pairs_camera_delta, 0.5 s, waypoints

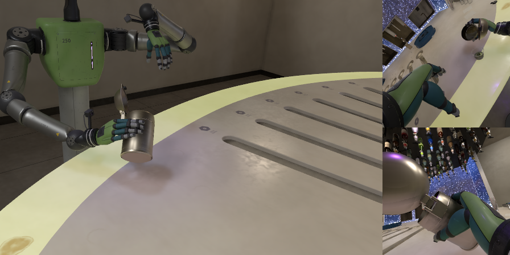R -178 11 1131, 96 13 25, 28 -42 -87, 95, tips 15 -8 124, 20 103 125, 3 100 126, -13 101 122, -28 105 101. L -154 -271 1429, -8 91 41, -57 -38 73, 96, tips 15 12 123, 21 -106 124, 4 -106 125, -13 -107 122, -28 -104 102. Camera 643, 8 -91 -41

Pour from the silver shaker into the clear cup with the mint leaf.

R: position x=-17 y=-3 z=+21 rotation rx=-15.1 ry=-5.8 rz=-1.2 grip=-15 thumb thumb_x=+2 thumb_y=+45 thumb_z=+1 index index_x=+0 index_y=-22 index_z=+4 middle middle_x=+1 middle_y=-16 middle_z=+0 ring ring_x=+0 ring_y=-8 ring_z=+1 | L: position x=+0 y=+0 z=+0 rotation rx=+0.0 ry=+0.0 rz=-0.1
